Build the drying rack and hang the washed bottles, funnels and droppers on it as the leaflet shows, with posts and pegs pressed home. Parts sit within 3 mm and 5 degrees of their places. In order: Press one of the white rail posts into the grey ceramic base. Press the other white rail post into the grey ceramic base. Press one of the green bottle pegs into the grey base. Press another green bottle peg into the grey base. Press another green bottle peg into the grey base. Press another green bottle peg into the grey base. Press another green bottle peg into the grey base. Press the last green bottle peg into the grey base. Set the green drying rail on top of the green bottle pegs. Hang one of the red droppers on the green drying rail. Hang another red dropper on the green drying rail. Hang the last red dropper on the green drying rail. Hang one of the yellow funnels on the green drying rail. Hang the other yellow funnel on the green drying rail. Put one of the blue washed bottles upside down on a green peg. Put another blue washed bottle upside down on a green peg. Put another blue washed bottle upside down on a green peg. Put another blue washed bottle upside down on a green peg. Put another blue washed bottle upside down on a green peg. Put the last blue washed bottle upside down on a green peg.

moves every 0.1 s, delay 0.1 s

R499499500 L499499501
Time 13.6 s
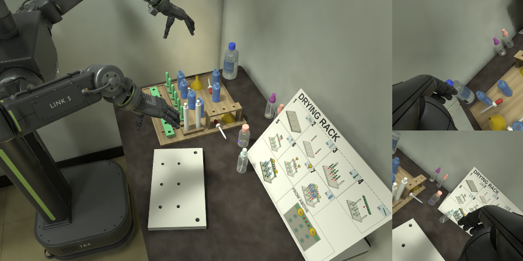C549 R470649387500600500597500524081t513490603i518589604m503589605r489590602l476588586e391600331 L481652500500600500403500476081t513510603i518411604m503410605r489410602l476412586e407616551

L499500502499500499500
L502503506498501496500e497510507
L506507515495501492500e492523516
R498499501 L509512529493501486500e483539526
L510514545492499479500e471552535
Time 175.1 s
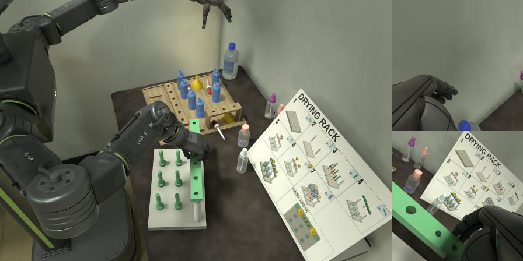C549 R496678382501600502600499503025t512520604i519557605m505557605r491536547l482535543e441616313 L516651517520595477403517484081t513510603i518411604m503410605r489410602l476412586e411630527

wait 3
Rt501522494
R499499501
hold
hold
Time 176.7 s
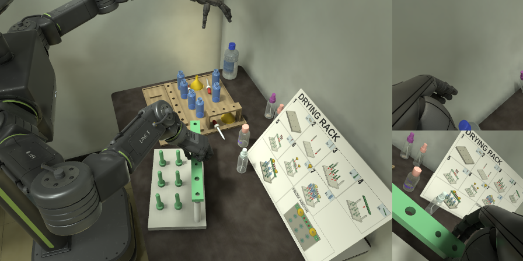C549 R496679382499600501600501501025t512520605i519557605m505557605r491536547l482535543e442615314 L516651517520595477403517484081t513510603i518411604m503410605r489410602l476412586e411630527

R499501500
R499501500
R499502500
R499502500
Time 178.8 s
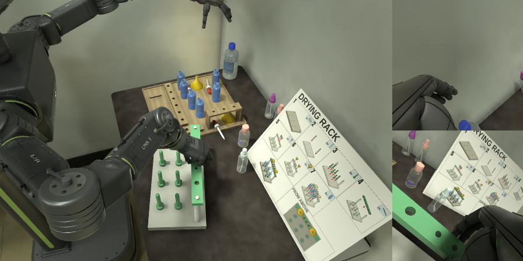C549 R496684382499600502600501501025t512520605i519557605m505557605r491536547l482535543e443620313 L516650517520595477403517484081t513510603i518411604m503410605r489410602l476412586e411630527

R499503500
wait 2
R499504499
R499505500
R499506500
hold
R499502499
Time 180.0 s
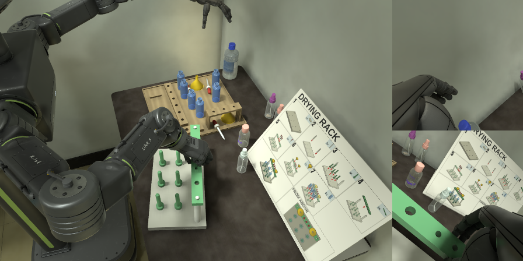C549 R496684382499600502600501501025t512520604i519556605m505557605r491536547l482535543e443621313 L516651517520595477403517484081t513510603i518411604m503410605r489410602l476412586e411630527

hold
Lr500501500
Li501500500m501500500r500517501l501507503
Li502500500r501544489l503531505
Lm502500500r502552464l506551488
R499500500 Lr502535457l505544464
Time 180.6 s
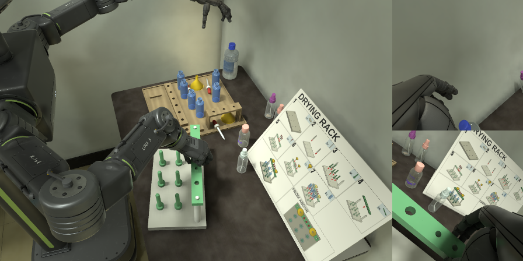C549 R496684382499600502600501501025t512520604i519557605m505557605r491536547l482535543e443621313 L516650517520595477403517484081t513510603i519411604m504410605r490445597l478435591e411630527

Ll504520461
Ll500502478
Ll500499493
Rt502516496i500492498m500493498 Lt500498501i500505501m500503500r500499496l500500498
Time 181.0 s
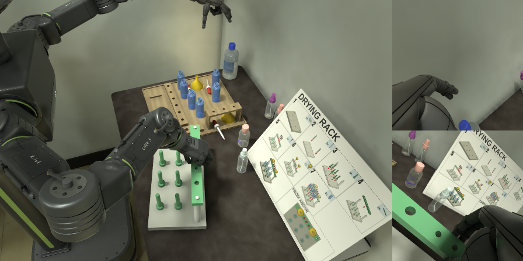C549 R496684382499600502600501501025t512520604i519557605m505557605r491536547l482535543e443621313 L516650517520595477403517484081t513511603i520411604m505410605r492467559l482467552e411630527

Rt501506499i500497499m500498499 L498504499t500492501i500511501m500508500
Rt500499500i500501500m500501500 L497510499501500501500t500489501i500514501m500512500
R499496500t500499500i499501500m500501500 L495519498501500502500t500488500i500512500m500512500
R499490500t500498500i500502500m500502500 L494526498501500504500t500488500i500511500m500512500
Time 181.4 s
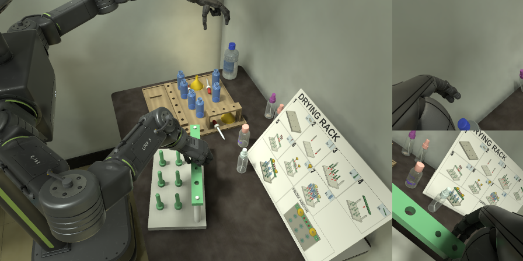C549 R496684382499600502600501501028t512518605i520558605m505558605r491536547l482535543e443621313 L515653517520595477403516484066t513501605i520424606m505421605r492466556l482467550e411631527

R498481501t500498500i500502500m500502500 L492535497501500505500t500488500i500511500m500512500
R498474503t500495500i500505500m500505500r500499501l500499501 L490542497502500506500t500486500i500511500m500512500
R497471507t501493500i500508500m500508500l500500502 L489547496502501506500t500488500i500512500m500512500
R496471512500499500500t501495500r500499505l500499503 L489549497502500506500t500490500i500511500m500512500
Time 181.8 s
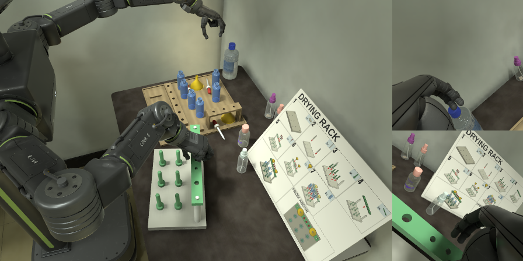C549 R496678383499600502600501501036t512514605i519562605m505562605r491535547l481535543e443619313 L513665516514597479402511484036t513486605i520438606m505436605r492466555l482467550e409634528

R494475523500496500500r500499504l501498505e507483515 L490549497502500506500t500490500i500506500m500505500e500514500
R492480534500493500500 L491548498502500506500t500497500i500503500m500505500
R491484543500491500500r500498503l500500502 L492544498502500506500t500496500m500504500
R491485548500490500500r500499503l500500501 L492539498501500505500t500497499i500503499m500503499
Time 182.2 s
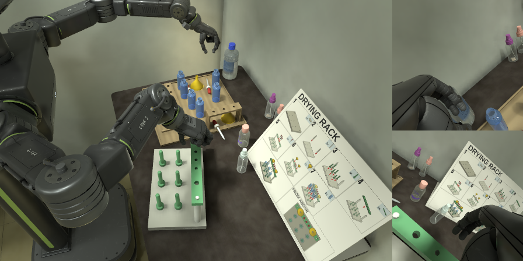C549 R494670391499600502600501506045t513510605i520567605m505568605r491534552l482533548e444614317 L510681515507598481401504485018t513477605i520447606m505445605r492466555l482467550e408640529

R490485550500490500500t500501500r500500502l500500501 L494532497501500504500t501487496i499507497m500506497r500500498l500500498
R490485550500490500500r500500501e516484537 L495526496t500499500i501500500m500501500r500499500l501500500
R489485549500490500500r500501501l500500501e514484538 L497523496i501497501m500499501r500500501
R490485549500490499500m501500500e513485539 L498522497r500500501l500500501
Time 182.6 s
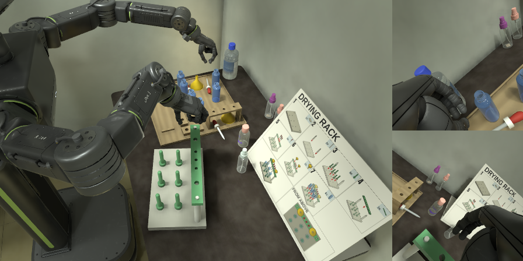C549 R491665408499600501599501517044t513511605i520567605m505568605r491533554l482533549e450609328 L508692515503598482401500485009t513470603i520450605m505449604r492466555l482467550e409644528

R490486550500490499500e513488540 L499522497i500499500
R491488551500490499500e512491541 L500521497
R491489550500490500500e510493541 L499522497
R491489548500490500500e508494539 L499521498
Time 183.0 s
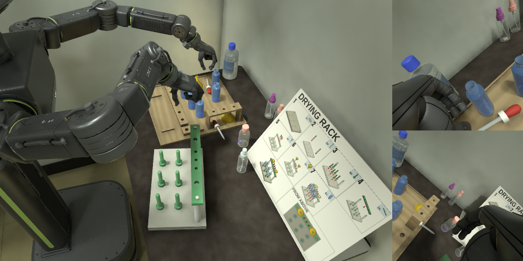C549 R488661425499600500596501528044t513511605i520567605m506568605r491534555l482533550e454604341 L508700514503598482401500485014t513474604i520448605m505448605r492466556l482467550e409647527

R492489543501491500500e506495535 L499518498
R493489537501492499500 L499514498
R494492527 L499508498
R495495518500496500500 L498504499
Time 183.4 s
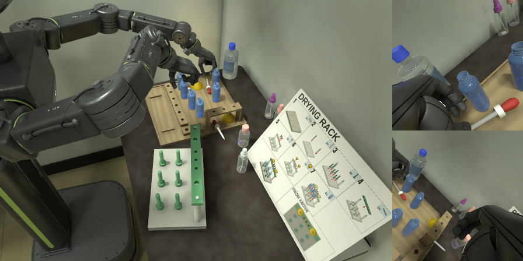C549 R486657439499600500592501538044t513511605i520567605m506568605r491534555l482533550e456602354 L508706513503598482401500485014t513474604i520448605m505448605r492466556l482467550e410650526

R496497509
hold
R499499500
hold
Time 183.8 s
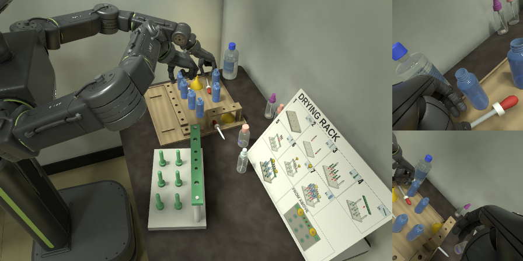C549 R485656443499600499591501540044t513511605i520567605m506568605r491534555l482533550e457602358 L508707513503598482401500485014t513474604i520448605m505448605r492466556l482467550e410650526

hold
hold
hold
R499500498
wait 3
L500503498
R500499499 L500506497
L500510496
